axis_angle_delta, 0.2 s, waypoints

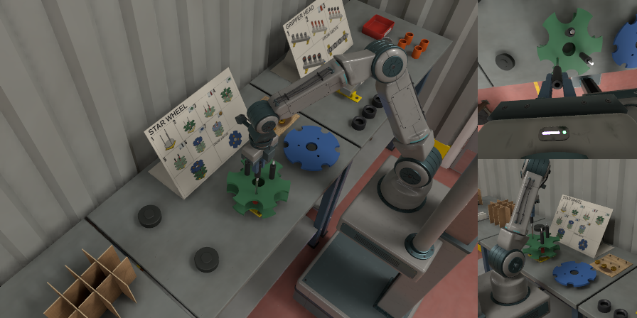R 431 333 259, 0 0 -100, -6 -100 0, 19. Base. Camera -12 969 1308, 38 -47 -80, -76 -65 1

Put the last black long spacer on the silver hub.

position: 0.0 0.0 -0.6; gripper: 0.0
base: 0.0 0.0 0.0
